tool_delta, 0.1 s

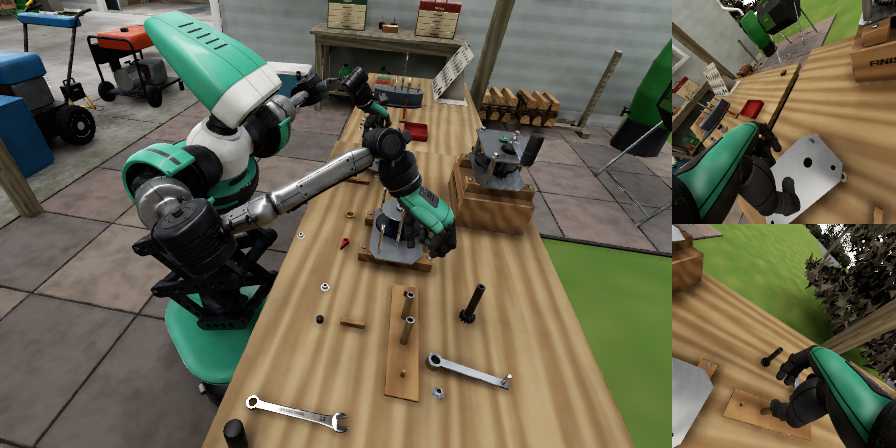R 191 427 483, 0 100 0, 94 0 -35, 28, tips 15 25 124, 24 68 125, 6 68 126, -10 40 66, -21 39 59. L 160 479 1082, 0 100 0, -76 0 -64, 25, tips 17 -19 106, 16 -75 107, 6 -44 75, -10 -40 66, -22 -39 60. Base. Camera 1447, 3 62 78, 100 -5 0

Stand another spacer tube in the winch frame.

R470500526500500500500t500500500i500500500m500501500r500500500l500500500 L500500500500500500499t500500500i500499500m500501500r500500500l500500500 B500500500
